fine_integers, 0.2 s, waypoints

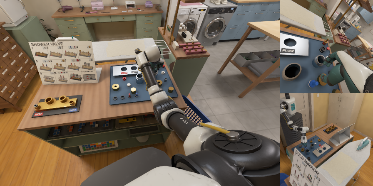R 598 -397 122, 0 1 -100, 63 -78 -1, 32, tips 15 23 124, 24 70 125, 6 70 125, -10 40 66, -22 39 59. Base. Head -25 50. Camera 67 -39 642, 57 -27 -77, -42 -91 0
59764,-39652,12248,-29531,-10448,-48,3166,1476,2324,12421,2415,6995,12538,644,6985,12491,-1005,4049,6570,-2154,3876,5949,0,0,0,-4367,8733

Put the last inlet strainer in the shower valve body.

59695,-39563,12332,-29553,-10451,-33,3179,1462,2330,12424,2412,7001,12536,646,6978,12494,-1010,4036,6495,-2129,3879,5956,-393,-658,-471,-4354,8731
